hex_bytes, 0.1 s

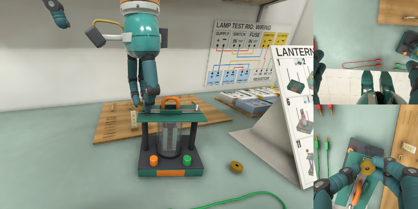R -25 100 237, 0 100 0, -39 0 92, 16, tips 0 -16 145, 12 17 146, -12 16 146. L -221 -45 211, 0 100 0, 96 0 27, 126, tips 0 75 145, 12 -74 147, -12 -74 147. Base. Head -16 24. Camera 1078, 0 41 91, 100 0 0

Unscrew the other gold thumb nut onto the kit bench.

8008008007FF803524FFB8008008008008008008007EF7FD800800800800800800000800800800800800800800800800800800800800800
